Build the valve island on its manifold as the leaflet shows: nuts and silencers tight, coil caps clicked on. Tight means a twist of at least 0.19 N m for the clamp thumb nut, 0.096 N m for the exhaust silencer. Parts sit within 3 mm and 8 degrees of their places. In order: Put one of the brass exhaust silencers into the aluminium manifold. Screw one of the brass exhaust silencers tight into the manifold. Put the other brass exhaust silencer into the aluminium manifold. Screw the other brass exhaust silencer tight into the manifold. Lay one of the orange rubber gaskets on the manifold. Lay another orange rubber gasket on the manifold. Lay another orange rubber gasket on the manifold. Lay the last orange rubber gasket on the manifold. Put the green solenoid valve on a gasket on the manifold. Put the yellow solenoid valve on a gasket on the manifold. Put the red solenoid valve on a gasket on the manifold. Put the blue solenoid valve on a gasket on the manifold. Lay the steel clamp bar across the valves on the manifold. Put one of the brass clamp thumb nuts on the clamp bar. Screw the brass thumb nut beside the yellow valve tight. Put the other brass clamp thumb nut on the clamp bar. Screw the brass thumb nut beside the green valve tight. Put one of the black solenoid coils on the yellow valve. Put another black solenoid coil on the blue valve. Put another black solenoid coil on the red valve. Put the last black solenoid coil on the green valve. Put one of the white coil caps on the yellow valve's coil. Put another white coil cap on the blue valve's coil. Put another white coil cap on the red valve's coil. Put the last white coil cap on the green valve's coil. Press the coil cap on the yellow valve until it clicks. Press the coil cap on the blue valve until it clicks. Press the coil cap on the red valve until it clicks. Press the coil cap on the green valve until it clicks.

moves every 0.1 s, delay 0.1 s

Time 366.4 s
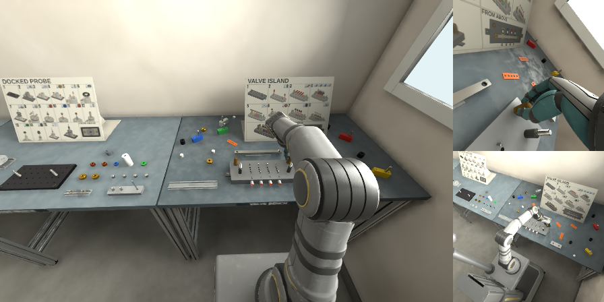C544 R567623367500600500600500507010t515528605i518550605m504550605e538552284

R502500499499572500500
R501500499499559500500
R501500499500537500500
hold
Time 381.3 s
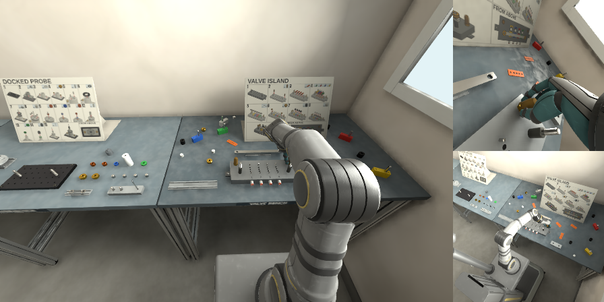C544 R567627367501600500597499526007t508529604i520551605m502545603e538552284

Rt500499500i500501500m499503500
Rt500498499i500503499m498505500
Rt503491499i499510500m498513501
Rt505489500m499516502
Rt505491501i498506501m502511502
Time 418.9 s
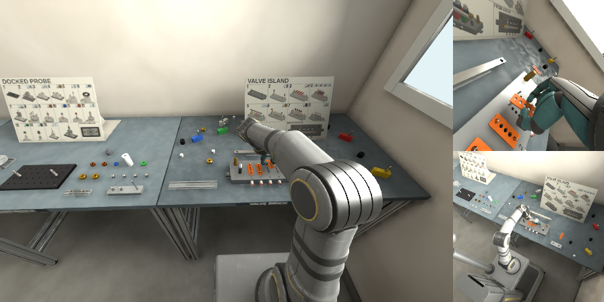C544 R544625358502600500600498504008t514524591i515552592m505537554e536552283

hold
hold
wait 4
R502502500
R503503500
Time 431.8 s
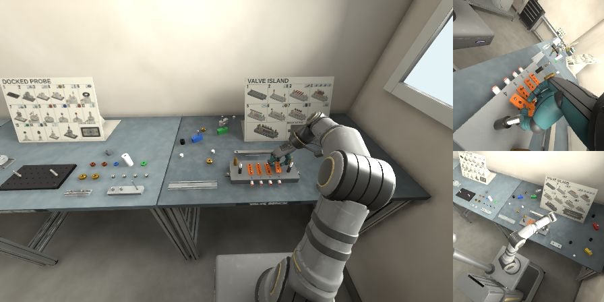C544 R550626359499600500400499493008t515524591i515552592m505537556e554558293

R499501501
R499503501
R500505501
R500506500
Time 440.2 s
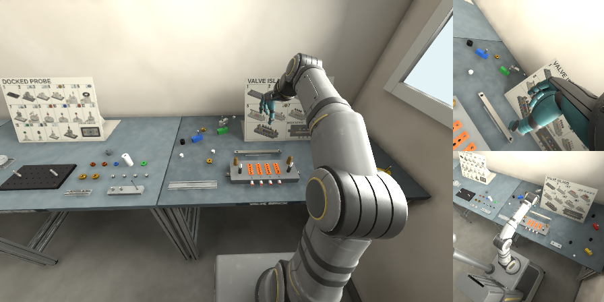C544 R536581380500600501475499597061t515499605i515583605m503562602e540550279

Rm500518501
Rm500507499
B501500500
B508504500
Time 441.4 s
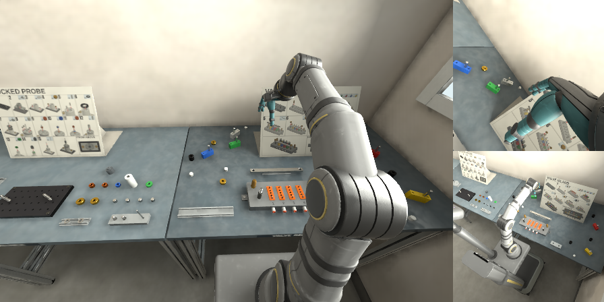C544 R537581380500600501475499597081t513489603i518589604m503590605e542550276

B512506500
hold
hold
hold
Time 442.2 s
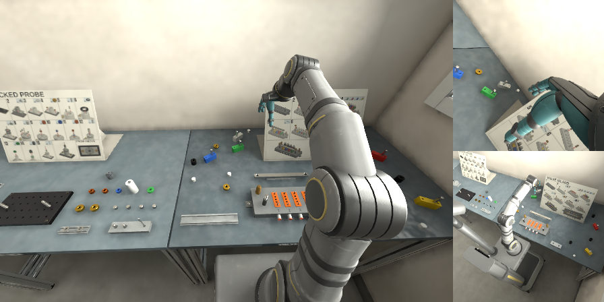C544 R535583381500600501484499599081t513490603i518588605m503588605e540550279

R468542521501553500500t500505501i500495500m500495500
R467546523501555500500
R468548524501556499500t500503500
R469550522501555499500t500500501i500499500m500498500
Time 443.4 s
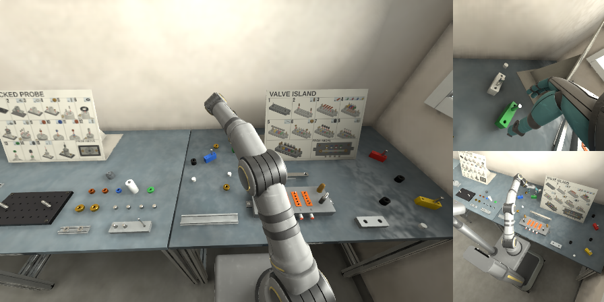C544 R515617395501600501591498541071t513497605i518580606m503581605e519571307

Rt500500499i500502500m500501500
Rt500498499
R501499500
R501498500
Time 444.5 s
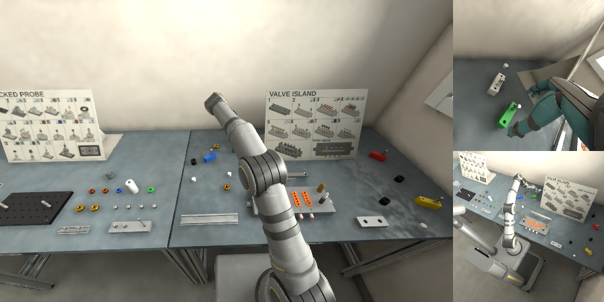C544 R515616395501600501591498542072t513497605i518581606m503582605e519571307

R501519501
R501526500
R501527500
R501526499
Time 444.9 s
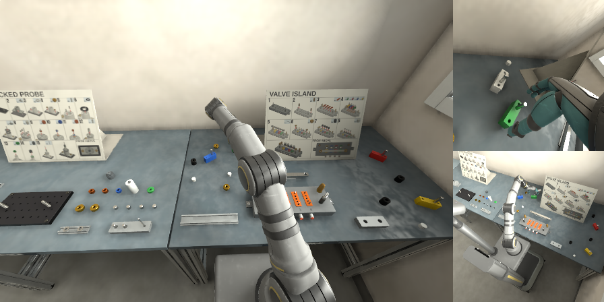C544 R515622395501600501591498542072t513497605i518581606m503582605e519571308

R501524499
R501519499
R501513500
hold
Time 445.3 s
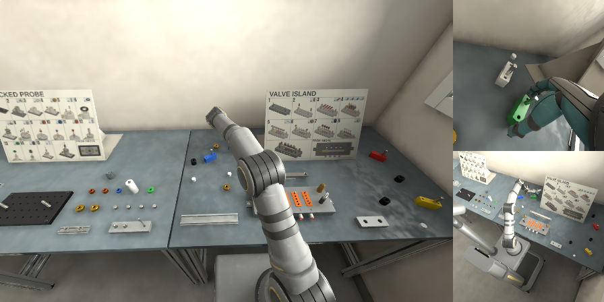C544 R515630395501600501591498542072t513497605i518581606m503582605e519572308

R501503500
hold
Rt500502500i500499500m500497500
Rt500505500i500496500m500495500
hold
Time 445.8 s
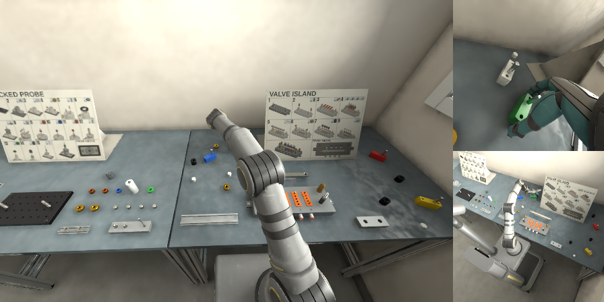C544 R515632395501600501591498542072t513497605i518581606m503581605e519572308

Rt500504500i500497500m500495500
Rt500504500i500497500m500495500
Rt500504500i500497500m500495500
Rt500504500i500497500m500495500
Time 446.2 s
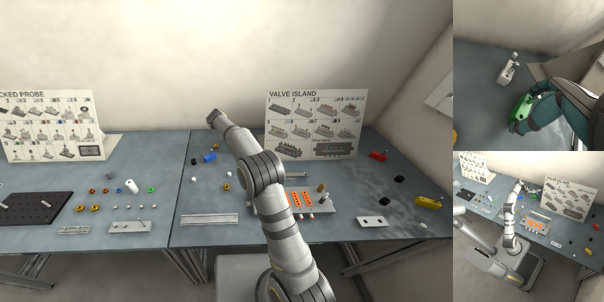C544 R515632395501600501591498542061t513503605i518577606m503575605e519572308

Rt500504500i500497500m500495500
Rt500504500i500497500m500498500
Rt500499500i500497500m500501500
Ri500497500m500501500
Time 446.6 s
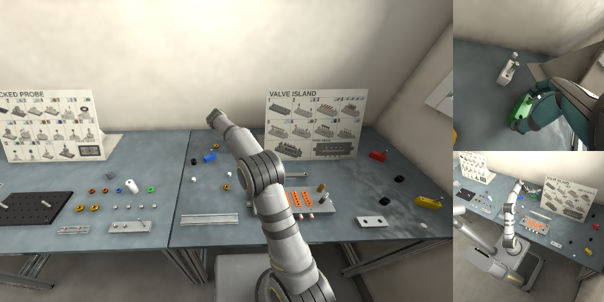C544 R515632395501600501591498542054t513506605i518573606m503572605e519572308

Ri500497500
Rt500504500i500500499m500498500
Rt500510500i500497500m500496500
Rt501516499i500494500m500495499
Ri500492500m500495499
Ri500490500m500493499
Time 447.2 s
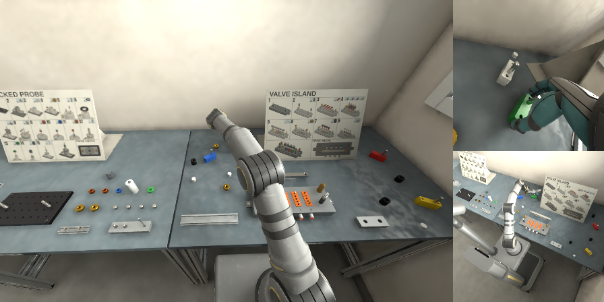C544 R515632395501600501591499542052t513507605i518572606m503572605e519572308

R500497499t500513499i500490499
R500492498500499500500
R499486495500495500500t500514499
R497480491500489500500
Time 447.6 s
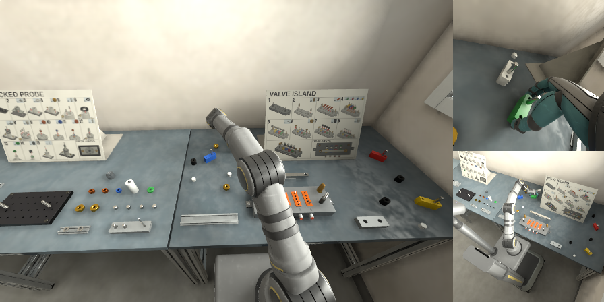C544 R515630394501600501591498542051t513507605i518570605m503571605e519572308

R494475485500480500500
R489471478500471500500
R486471473500465500500
R484473472500463500500
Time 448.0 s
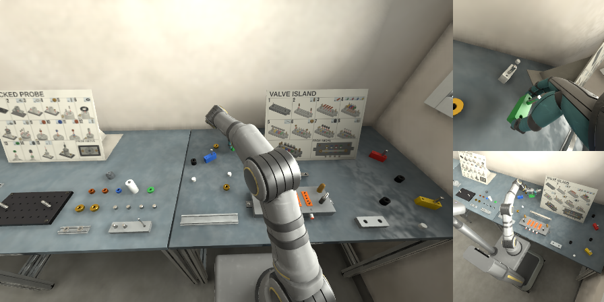C544 R512622389501600501578498563051t513507605i518570605m503571605e521564300

R487480477500469500500
R492488486499481500500
hold
hold
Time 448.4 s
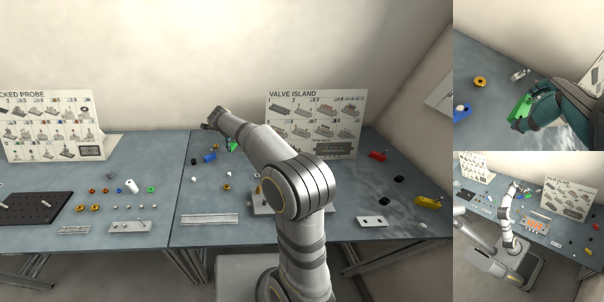C544 R508616383501600501553498585051t513507605i518570605m503571605e527554288

hold
hold
B498497500
B492488500
B484476500
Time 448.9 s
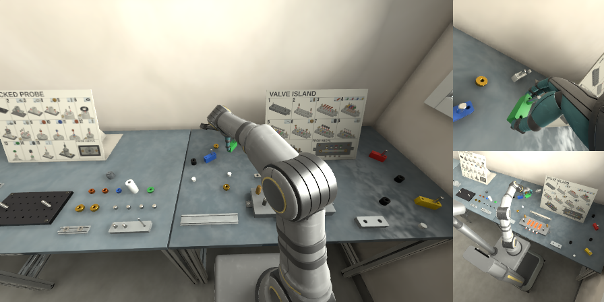C544 R508616382501600501553499585051t513507605i518570605m503571605e527554287

B476464500
B471455500
B468450500
B467449501
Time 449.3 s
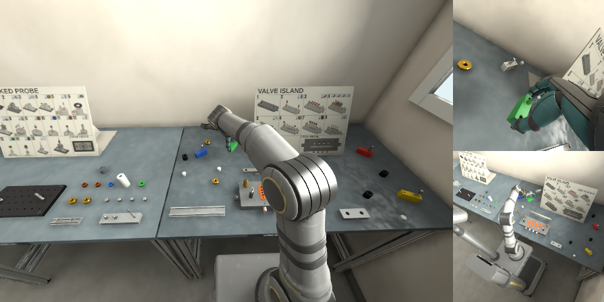C544 R508616382501600501553499585051t513507605i518570605m503571605e528554288

B469453501
B474460500
B482471500
B490484500
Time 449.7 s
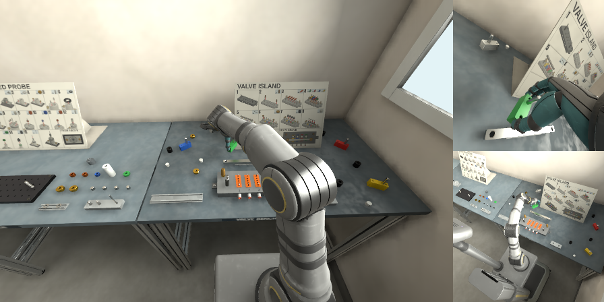C544 R507616383501600501553499585051t513507605i518570605m503571605e527555288

hold
hold
B499499500
B498497500
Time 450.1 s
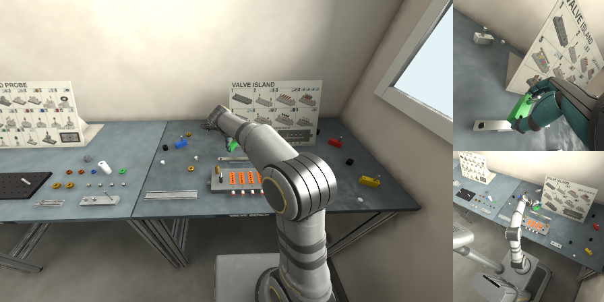C544 R508616382501600501553499585051t513507605i518570605m503571605e527555288

B498496500
B498496500
B497496500
B496495500
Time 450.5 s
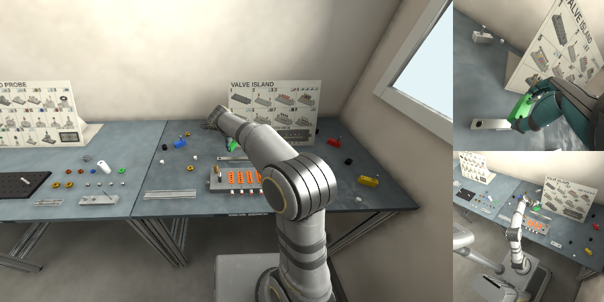C544 R508616382501600501553499585051t513507605i518570605m503571605e527555288

B496494500
B496493500
B495492500
B495492500
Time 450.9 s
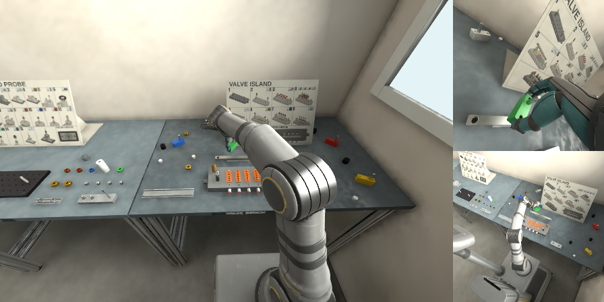C544 R508616382501600501553499585051t513507605i518570605m503571605e527555288

B495492500
B494492500
B494491500
B494490500
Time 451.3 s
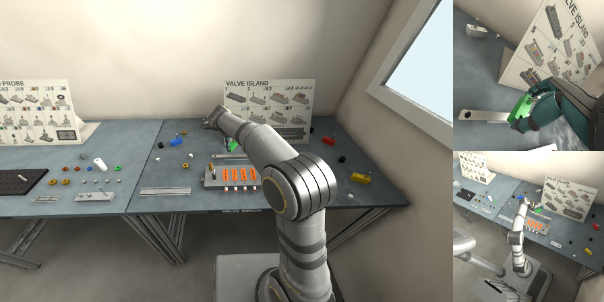C544 R508616382501600501553499585051t513507605i518570605m503571605e527555288

B494490500
B494491500
B494491500
B494490500
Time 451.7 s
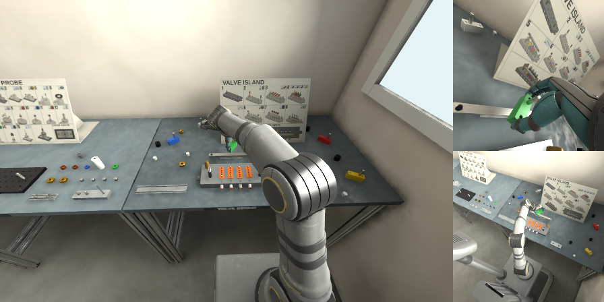C544 R507616383501600501553499585051t513507605i518570605m503571605e527555288

B493490500
B494491500
B494491500
Rt501515499i499492500m501494499 B494491501
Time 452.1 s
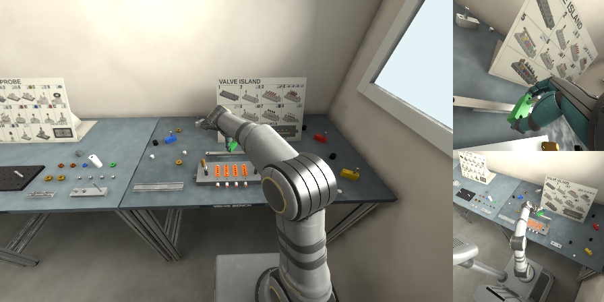C544 R507616383501600501553499585051t513507605i518570605m503571605e527555288

B494492501
B495493500
B496493500
B496493500
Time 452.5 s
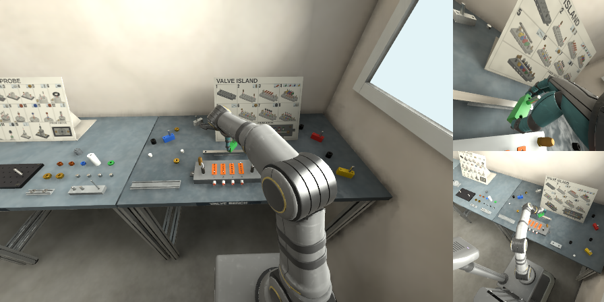C544 R508616383501600501553499585051t513507605i517571606m504571605e527555288

B496494500
B496495500
B497495500
B498496500
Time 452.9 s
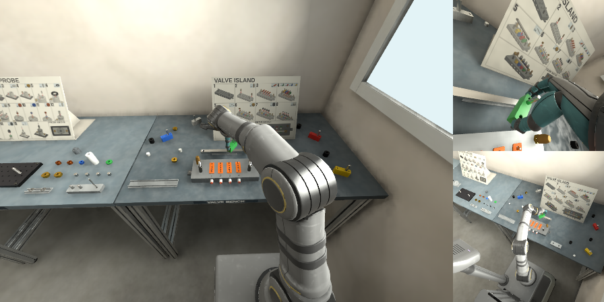C544 R508616383501600501553499585051t513507605i517571606m504571605e527555288

B498497500
B498498500
hold
hold
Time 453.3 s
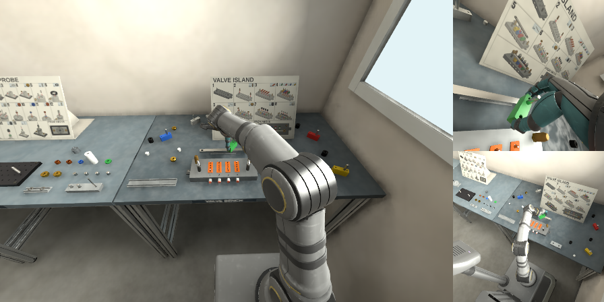C544 R508616382501600501553499585051t513507605i517571606m504571605e527555288

hold
hold
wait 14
R502498494500494500500
R503498486500487500500
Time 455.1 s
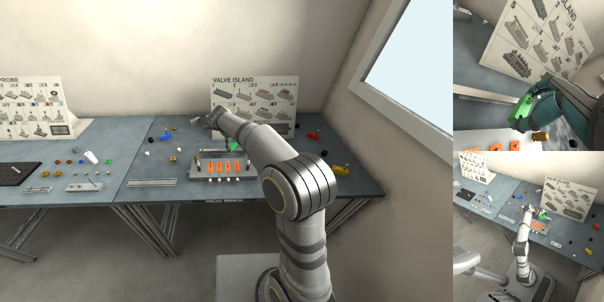C544 R508616382501600501553499585051t513507605i517571606m504571605e527555288

R506498475500478500500
R507500467500471500500
R508503463500468500500
R508506464500467500500
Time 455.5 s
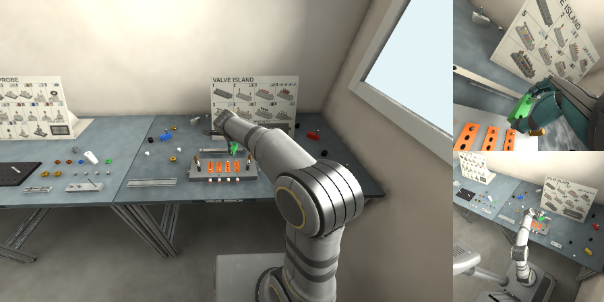C544 R509616376501600501535499594051t513507605i517571606m504571605e531551279

R507508470500472500500
R506507477500479500500
R503504487500487500500
R502502494
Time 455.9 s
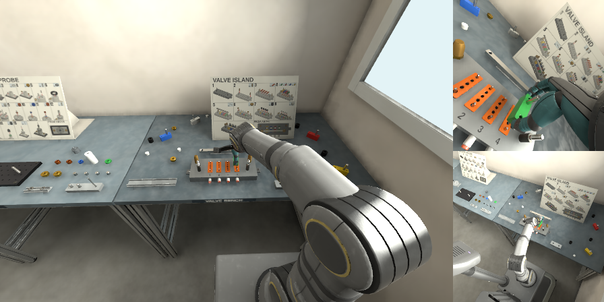C544 R510618365501600502501498600051t513507605i517571606m504571605e536548267

hold
R501500500499500500500
hold
hold
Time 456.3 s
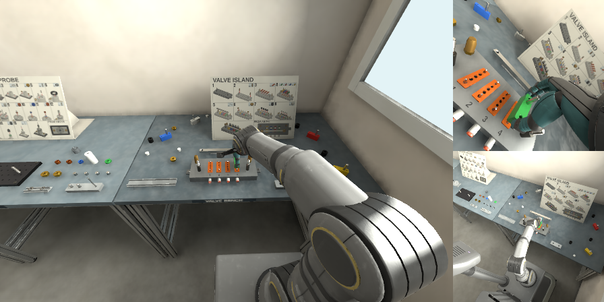C544 R510619364501600502496498600051t513507605i517571606m504571605e537548265

hold
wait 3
R501501500
R501502499
R501504498
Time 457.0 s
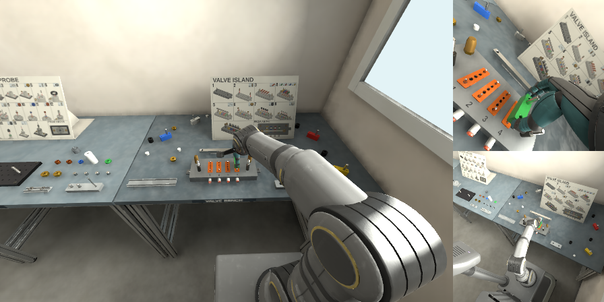C544 R511619363501600501496499600051t513507605i517571606m504571605e537548265

R500505499
R500506500
R500506500
R501506500
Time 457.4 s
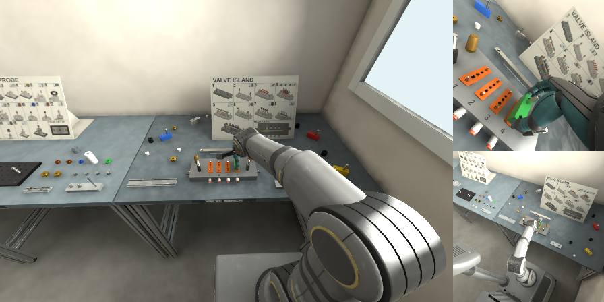C544 R510621363501600501496499600051t513507605i517571606m504571605e537548265

R501506500
R501506500
R501506500
hold
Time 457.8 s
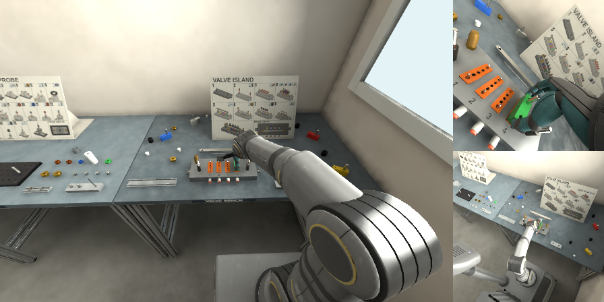C544 R511623363501600502496498600051t513507605i517571606m504571605e536548266

hold
hold
R500500500
Rt501514499i500491499m499494499
hold
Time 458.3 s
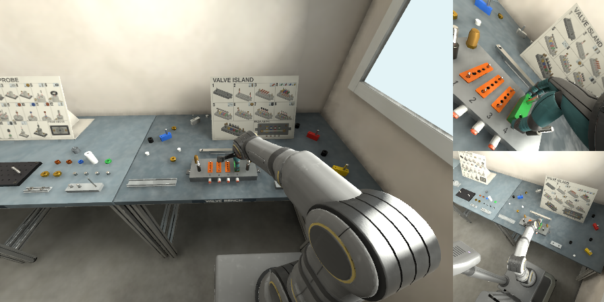C544 R511623363501600502496499600051t513507605i517571606m504571605e536548266

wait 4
Rt501507500i500496500m500497500
Rt501500500i500499500m500499500
Rt500499500i500501500m500501500
Rt500498500i500502500m500502500
Rt500498500i500502500m500502500
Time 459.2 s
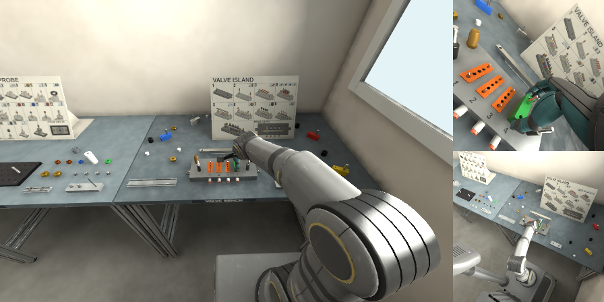C544 R510623363501600501496499600054t513506605i517572605m503572605e536548266

Rt500497500i500503500m500503500
Rt500495500i500506500m500506500
Ri500505500
Rm501504500
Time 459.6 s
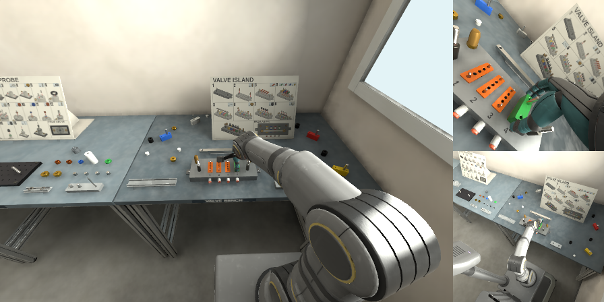C544 R510623363501600501496499600063t513502605i517577605m503577605e536548266

hold
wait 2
R507487500500503500500t500497500i500503500m500503500
R516476500500508500500
R533470500500517500500m500502500
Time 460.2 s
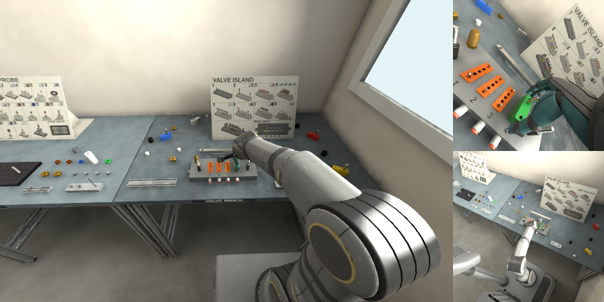C544 R511623363501600501496499600068t513499605i518579605m504580605e536548266

R549474500500525500500
R561483500500532500500
R566490499500535500500
R568495499500536500500
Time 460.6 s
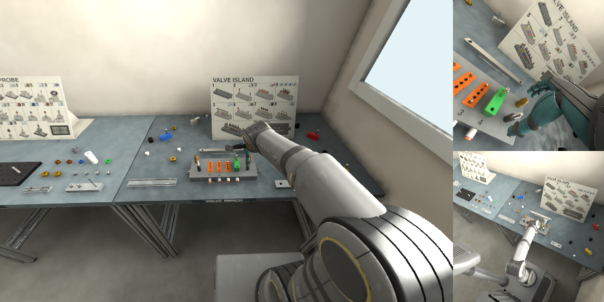C544 R525614363501600501521498598072t513497605i518582605m504582605e538548261

R568498499500536500500
R568498499500537499500
R567498500499537499500
R568497500499537499500
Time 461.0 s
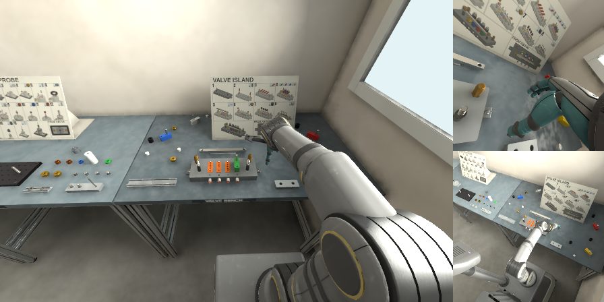C544 R547613362501600501559499581072t513497605i518582605m504582605e538548262

R569499500500537499500
R569500500500536499500
R568500500500536499500
R568501499500536500500
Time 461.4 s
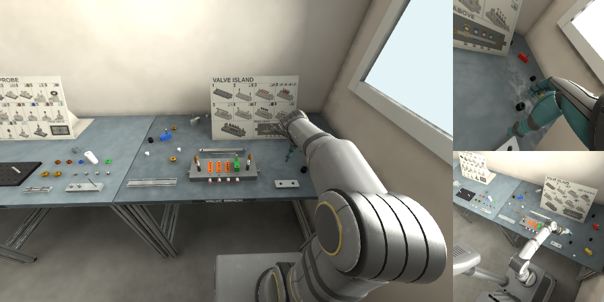C544 R570612361501600500587499549072t513497605i518582605m504582605e539548269

R567501498500537499500
R567503497500537499500
R566504498500536499500
R565506499500534500500
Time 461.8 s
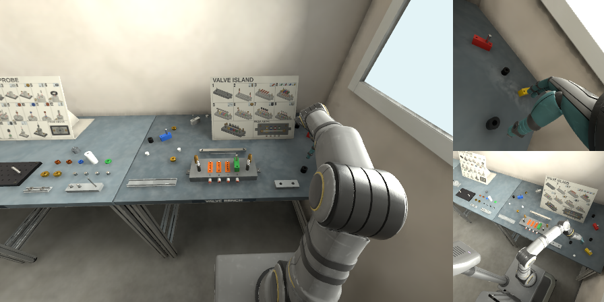C544 R593612360501600499600499508072t513497605i518582605m504582605e543551281

R561508500500532499500
R551508500500527499500
R539507500500521499500
R524504500
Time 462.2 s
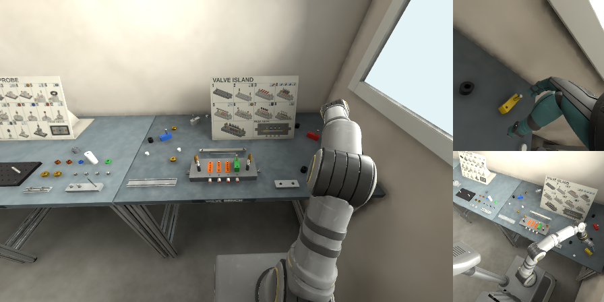C544 R613615359501600499596499471072t513497605i518582605m504582605e549559296

hold
hold
R500499500
R500499500500500500500
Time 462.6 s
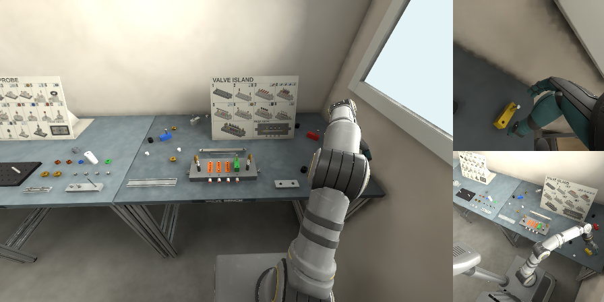C544 R619616358501600499592498461072t513497605i518582605m504582605e553563300

hold
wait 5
R500510500500502500500
R500519500500504500500
R500524500
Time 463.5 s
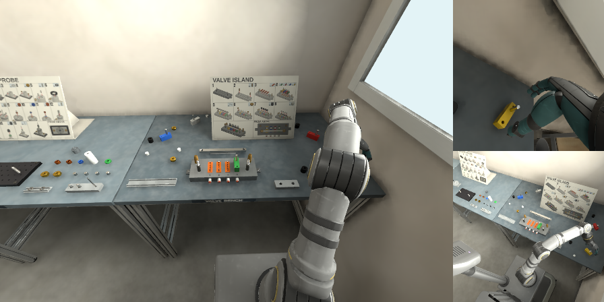C544 R619616359501600499592499460072t513497605i518582605m504582605e553563300

R500522500
R500520499
R500518500
R500518500
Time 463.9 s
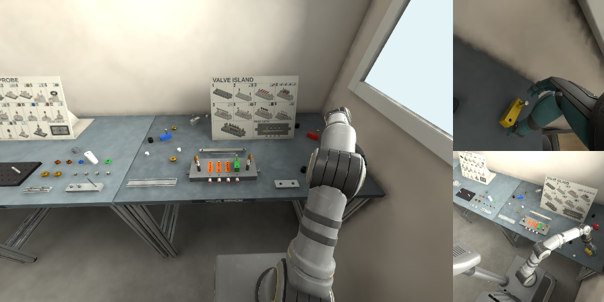C544 R619624358501600499591499458072t513497605i518582605m504582605e553564302

R500517500
R500515499
R500511499
hold
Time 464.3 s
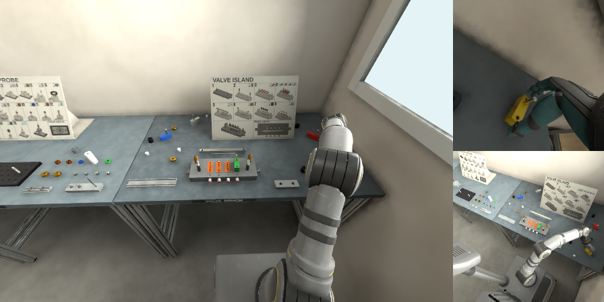C544 R619630358501600498591499458072t513497605i518582605m504582605e553565303

R500502500
hold
Rt500502500i500497500m500498500
R500500500t500504500i500495500m500495500
Rt500504500i500495500
